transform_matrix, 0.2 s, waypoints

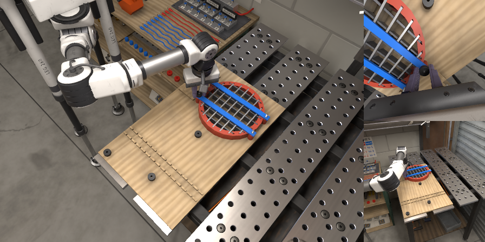R 638 240 62, 0 0 -100, -38 -92 0, 24. Base. Camera 1077 -176 859, -41 32 -85, 60 80 1
matrix: 0.924 -0.382 0.001 0.638 -0.382 -0.924 -0.003 0.240 0.002 0.002 -1.000 0.062; gripper: 0.024
base: 0.000 0.000 0.000

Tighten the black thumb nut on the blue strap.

matrix: 0.825 -0.566 0.000 0.638 -0.566 -0.825 -0.003 0.240 0.002 0.002 -1.000 0.062; gripper: 0.034
